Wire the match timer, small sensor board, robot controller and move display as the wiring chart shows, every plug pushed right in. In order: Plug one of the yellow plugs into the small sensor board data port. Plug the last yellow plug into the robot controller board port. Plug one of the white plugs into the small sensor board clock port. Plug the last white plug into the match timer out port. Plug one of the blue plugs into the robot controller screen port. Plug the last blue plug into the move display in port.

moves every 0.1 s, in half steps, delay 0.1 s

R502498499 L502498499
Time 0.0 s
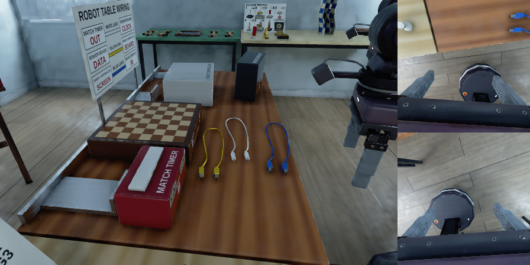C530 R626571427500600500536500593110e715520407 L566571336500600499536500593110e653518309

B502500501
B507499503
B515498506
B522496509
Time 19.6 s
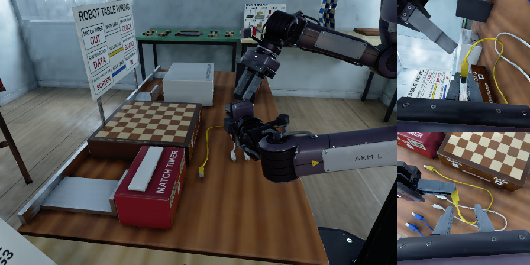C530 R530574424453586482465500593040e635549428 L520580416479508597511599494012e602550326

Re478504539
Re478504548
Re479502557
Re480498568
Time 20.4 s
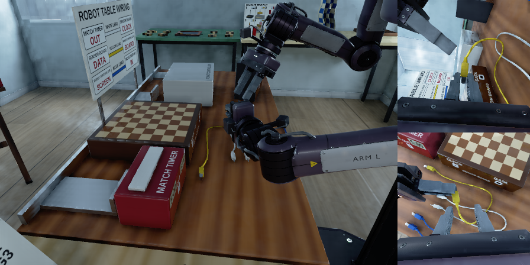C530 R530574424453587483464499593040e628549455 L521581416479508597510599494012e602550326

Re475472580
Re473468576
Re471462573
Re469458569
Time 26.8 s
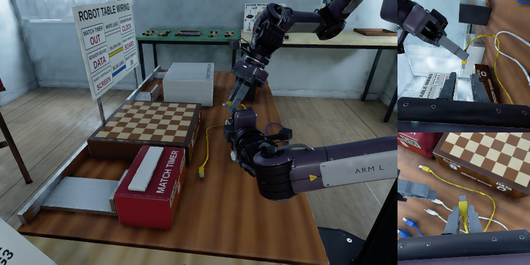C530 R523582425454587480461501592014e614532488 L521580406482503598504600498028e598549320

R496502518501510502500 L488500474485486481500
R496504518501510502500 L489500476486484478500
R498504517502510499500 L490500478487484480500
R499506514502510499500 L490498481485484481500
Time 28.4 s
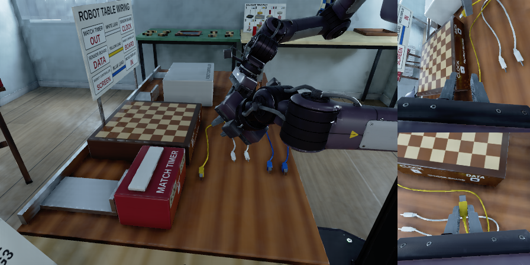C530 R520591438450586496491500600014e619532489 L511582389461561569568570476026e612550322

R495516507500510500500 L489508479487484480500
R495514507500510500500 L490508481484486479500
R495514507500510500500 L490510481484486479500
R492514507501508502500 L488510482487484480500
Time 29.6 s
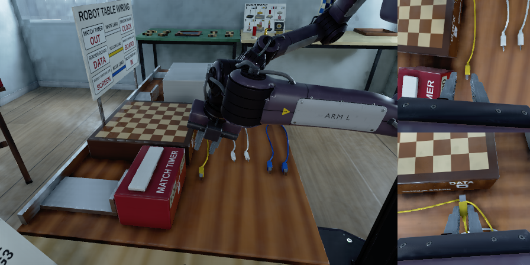C530 R511602443450586507512499599014e614535484 L501590377480593531596524490026e589548335

R493506499 L496502493494494489500
R497502499500502500500 L499500494
hold
hold
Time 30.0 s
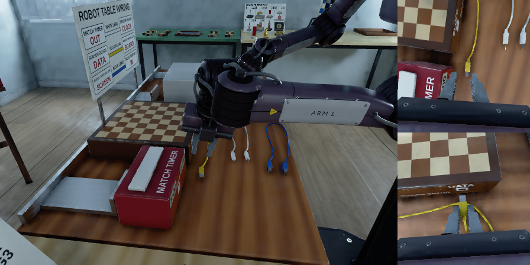C530 R509604443450587507514499599014e612536483 L500591376485595527598518493026e585546341

hold
R502498499
R497498499
R493498499
R493498499
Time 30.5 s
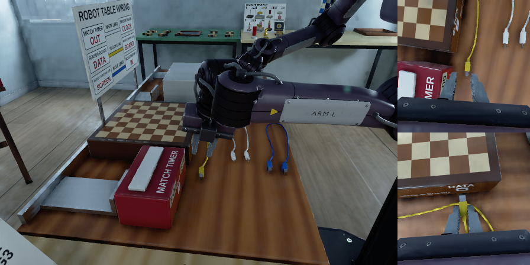C530 R509604443450587508514499599014e612536482 L500591376485595527598518493026e585546341

R496498500
R497498499
R499500498
R499500498
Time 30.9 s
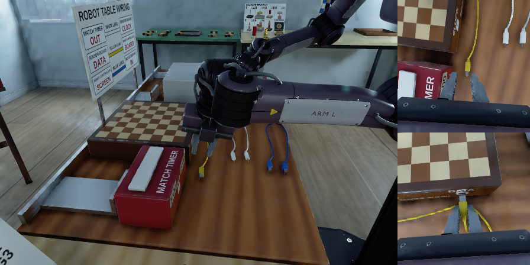C530 R507604443450587508514499599014e611536482 L500591376485595527598518493026e585546340

L502498499
R497498499
hold
R498498501
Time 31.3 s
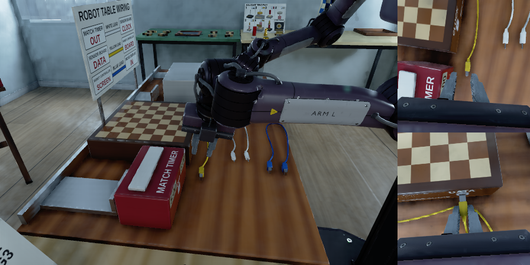C530 R507604443450587508514499599014e611536481 L500591376485595527598518493026e585546341

R498498501
R497498499
R497498499
R497498499
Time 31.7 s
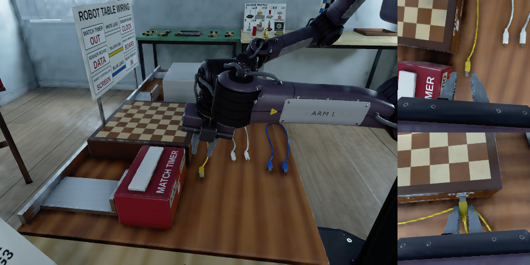C530 R506604443450587508514499599014e610536481 L500591376485595527598518493026e585546341

R497498499
R496498500
R496498500
R496500500
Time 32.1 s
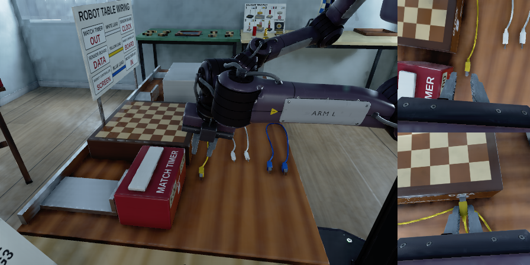C530 R506604443451587508514499599014e610537481 L500591376485595527598518493026e585546340

R496500500
R496500500
R502498499
hold
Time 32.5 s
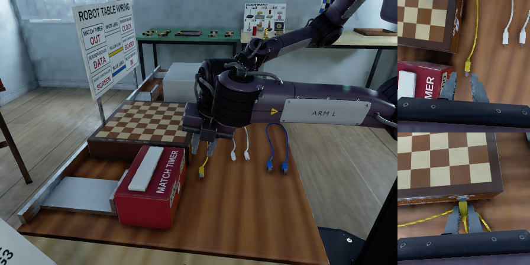C530 R505604443451587508514499599014e609537480 L500591376485595527598518493026e585546340

hold
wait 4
R502500499
R500500500
R498500501
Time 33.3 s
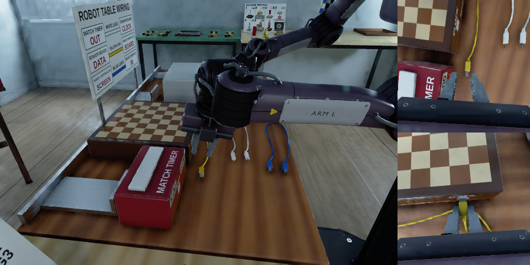C530 R505604443450586508514499599014e609537481 L500591376485595527598518493026e585546341

hold
R496500500
R494500501
hold
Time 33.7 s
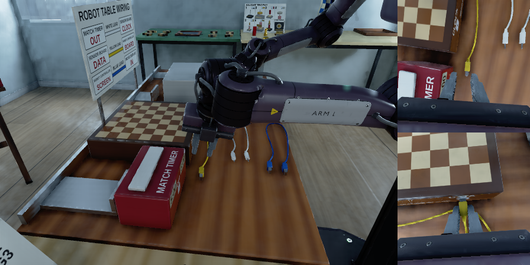C530 R505604443450587508514499599014e609537480 L500591376485595527598518493026e585546340

R492500502
hold
R490500503
R489500501
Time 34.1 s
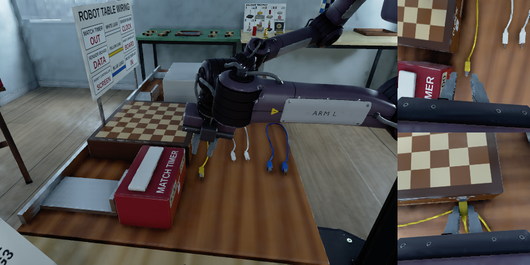C530 R505604443451587507514499599014e609537480 L500591376485595527598518493026e585546340

R489500501
hold
R489500501
hold
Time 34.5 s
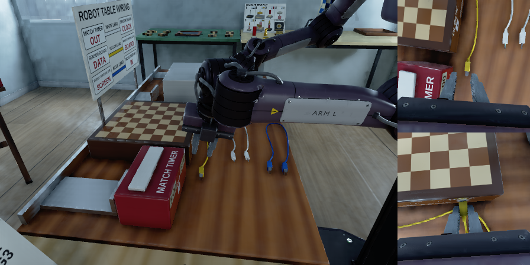C530 R504604443451587508514499599014e608537480 L500591376485595527598518493026e585546340

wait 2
R497500499
R500500500
R502500499
hold
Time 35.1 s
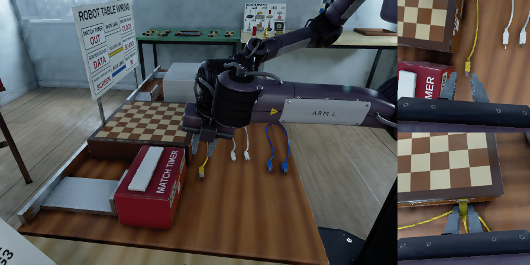C530 R504604443450587508514499599014e608537480 L500591376485595527598518493026e585546340

R504500498
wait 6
R504500500500500500516
hold
hold
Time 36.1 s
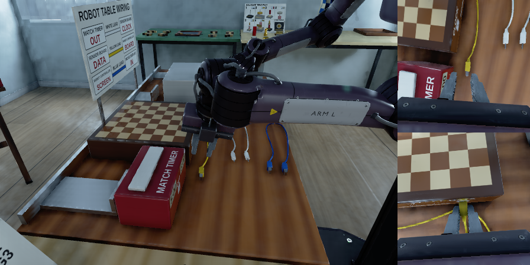C530 R504604443450586508514500599014e609537480 L500591376485595527598518493026e585546341

hold
hold
R499496498
R501490497 L502500499
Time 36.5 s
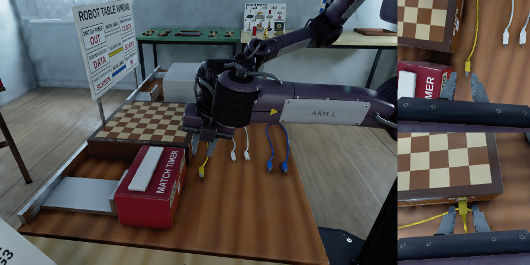C530 R504604444450586508514499599030e609537480 L500591376485595527598518493026e585546341

R507480496 L501502497
R517470498 L501506497497500499500
R521460498 L502510499
R522462502500502500510 L502512499496498500500
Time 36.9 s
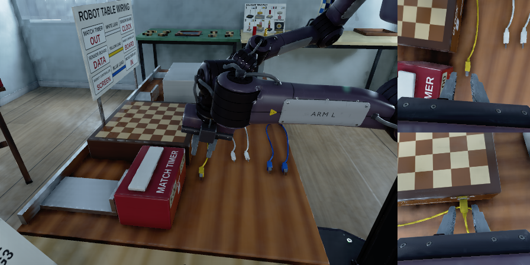C530 R506600443450586507514500599030e611537481 L500592376485595527598517493026e585546339

R516476505499508498500 L501512497496498500500
R512484514498514496523 L502514499497498499503
R512488523500518496500 L500516500495498498500
R515490533500520496537 L501516497
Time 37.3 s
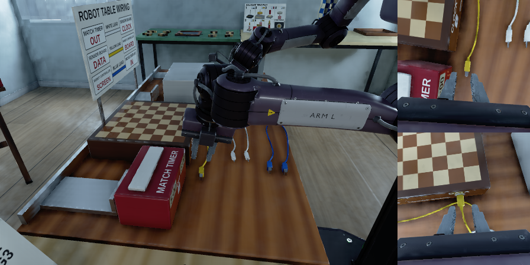C530 R509594445452587510520500598030e614538480 L500595376485596524598517494026e585547335

R521492539498520496500 L501514497496498500500
R522492545499520498523 L502514499496498500495
R525492555500520496500e518502499 L503512496496500500500
R527494563500518496514 L503512496496500497494
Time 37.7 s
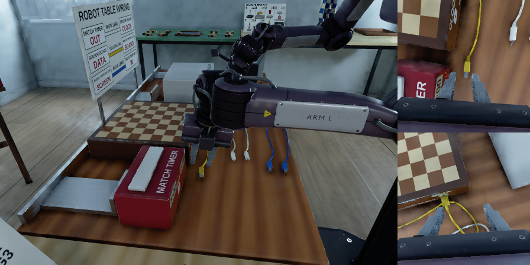C530 R513593454456588516535500594080e618539479 L500599376486597519599516494029e583546332

R526496570498520496500 L501514497496498497504
R528498573498520496511 L501514497496498500500
R532496571500516496500 L503510496
R529496562501514497506 L504506498
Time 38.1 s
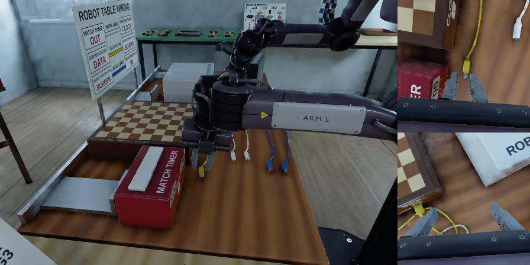C530 R519592469462590521548500588104e624540479 L500603376487598516599514495023e582546330

R521498548499510498500 L504506498
R514498531499506498500 L502504499
L502502499
hold
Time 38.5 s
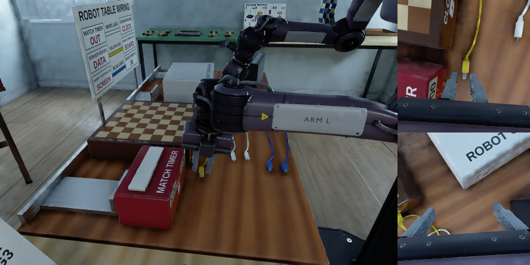C530 R524592480465591523555500584110e628540478 L500604376486598516599515495023e582546329

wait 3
R502498499
hold
hold
R504494498501506502500
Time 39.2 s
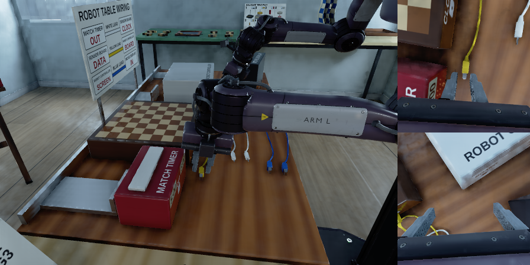C530 R524592480465591523555500583110e628540478 L500604376486598516599515495023e582546329

R506490499501512502500 L501500497
R508486498500516500500 L502502499
R511482499500522500500 L502502499
R512480498500526500500 L501502497
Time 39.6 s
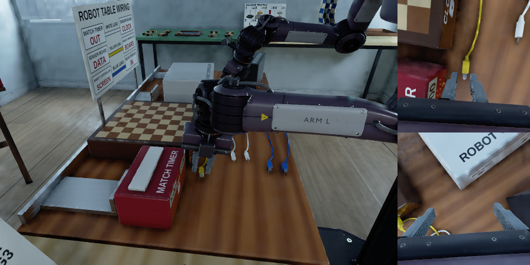C530 R525590481467591526562500579110e629541476 L500605376486598516599515495023e582546328

R513480500502528499500 L501504497
R514480501502530499500 L502504499
R515480503500530500500 L503504501
R515480503500530500500 L502504499
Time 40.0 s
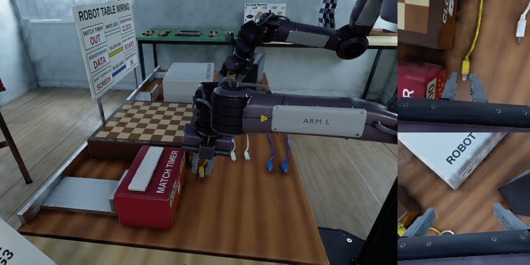C530 R528586481473591533577500564110e628545469 L500606376486598516599515495023e582546328

R515484503500530500500 L504504498
R516484505501530502500 L504502498
R517484507501530502500e489506488 L502502499
R519488506502528499500 L501502497
